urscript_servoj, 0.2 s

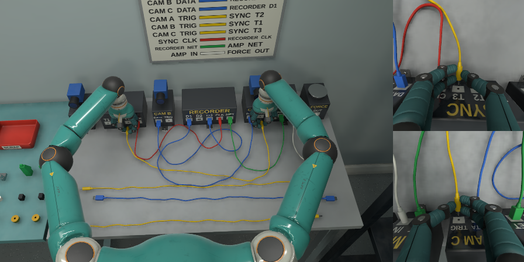R joints 112 62 -76 61 95 -88 -67, 658 -306 832, 1 0 -100, -2 100 0, 6, tips 0 -13 145, 12 10 146, -12 10 146. L joints 108 51 -62 63 84 -96 -55, 654 211 832, 0 0 -100, -1 100 0, 5, tips 0 12 145, 12 -10 147, -12 -10 146. Torso joints 348. Base. Camera -140 -69 1913, 58 1 -81, -2 -100 -3
servoj([1.9494, 1.0780, -1.3336, 1.0662, 1.6527, -1.5437, -1.1608]) # right
rq_move(243) # right
set_thumb([0.000, -0.013, 0.145]) # right
set_index([0.012, 0.010, 0.146]) # right
set_middle([-0.012, 0.010, 0.146]) # right
servoj([1.8777, 0.8933, -1.0854, 1.0960, 1.4743, -1.6770, -0.9553]) # left
rq_move(244) # left
set_thumb([0.000, 0.012, 0.145]) # left
set_index([0.012, -0.010, 0.147]) # left
set_middle([-0.012, -0.010, 0.146]) # left
set_torso([0.348])
set_base([0.000, 0.000, 0.0000])

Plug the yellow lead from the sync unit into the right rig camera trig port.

servoj([1.9480, 1.0646, -1.3339, 1.0430, 1.6474, -1.5387, -1.1703]) # right
rq_move(255) # right
set_thumb([0.000, -0.004, 0.142]) # right
set_index([0.012, 0.002, 0.143]) # right
set_middle([-0.012, 0.002, 0.143]) # right
servoj([1.8786, 0.8881, -1.0865, 1.0847, 1.4695, -1.6716, -0.9602]) # left
rq_move(255) # left
set_thumb([0.000, 0.003, 0.140]) # left
set_index([0.012, -0.002, 0.144]) # left
set_middle([-0.012, -0.003, 0.144]) # left
